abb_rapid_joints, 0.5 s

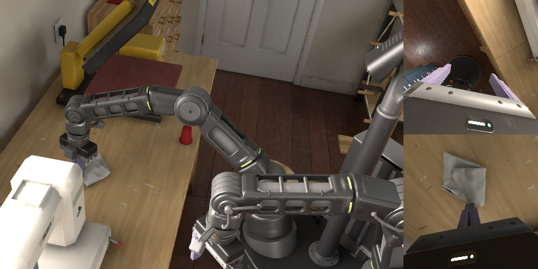R joints 49 31 4 64 -17 68 115, 437 -651 39, 4 -3 -100, -40 92 -4, 2. L joints -70 22 -32 93 -4 81 40, 389 -42 223, 0 0 -100, 0 -100 0, 110. Torso joints 532. Camera 857 376 1126, -52 -58 -63, -80 59 11
T_ROB_R: MoveAbsJ [48.9,31.4,4.4,64.1,-16.8,67.8,114.6], vmax, fine, tool0;
T_ROB_R: g_MoveTo 1.9;
T_ROB_L: MoveAbsJ [-70.1,21.7,-32.1,93.0,-4.2,81.0,39.7], vmax, fine, tool0;
T_ROB_L: g_MoveTo 110.0;
Set_torso [532.4];

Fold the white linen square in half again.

T_ROB_R: MoveAbsJ [52.1,30.2,1.6,59.8,-10.3,68.8,125.9], vmax, fine, tool0;
T_ROB_R: g_MoveTo 0.0;
T_ROB_L: MoveAbsJ [-70.1,21.8,-32.1,93.0,-4.2,80.9,39.7], vmax, fine, tool0;
